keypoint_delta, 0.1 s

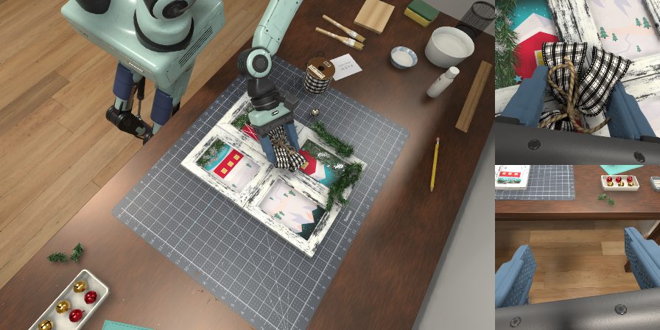R -584 428 438, 66 49 -56, -53 -22 -82, 94. L 127 667 346, 37 69 -62, -86 0 -52, 61. Camera 709, 5 91 42, 100 -6 0

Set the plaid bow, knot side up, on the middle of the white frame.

R500500500 L500500500503500503495500498
